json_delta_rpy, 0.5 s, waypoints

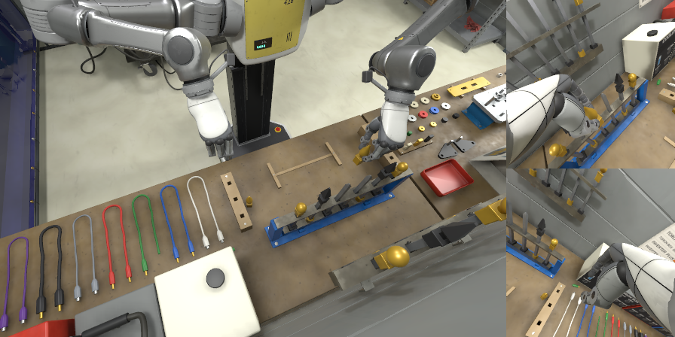R 536 -331 1203, 0 0 -100, 100 -1 0, 20, tips 14 25 134, 16 77 135, 7 47 80, -11 43 71. L 657 31 1141, -7 -20 -98, -94 33 0, 10, tips 16 -33 134, 16 -69 135, 7 -48 67, -11 -46 60. Base. Camera 879 -390 1727, -44 18 -88, 38 92 0

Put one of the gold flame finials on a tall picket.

{"right": {"position": {"x": 0.7, "y": -0.1, "z": -0.5}, "thumb": {"thumb_x": 0.2, "thumb_y": 0.0, "thumb_z": 0.0}, "index": {"index_x": -0.2, "index_y": -0.4, "index_z": 0.0}, "middle": {"middle_x": 0.4, "middle_y": -0.4, "middle_z": 0.0}, "ring": {"ring_x": 0.0, "ring_y": -0.3, "ring_z": -0.4}}, "left": {"position": {"x": 54.4, "y": 3.3, "z": 17.1}, "rotation": {"roll": 0.2, "pitch": -0.3, "yaw": -4.9}, "grip": 0.00, "thumb": {"thumb_x": 0.0, "thumb_y": -10.2, "thumb_z": -3.0}, "index": {"index_x": 1.8, "index_y": 9.8, "index_z": -2.8}, "middle": {"middle_x": 0.0, "middle_y": 0.0, "middle_z": -0.1}, "ring": {"ring_x": 0.0, "ring_y": 0.8, "ring_z": 0.7}}}
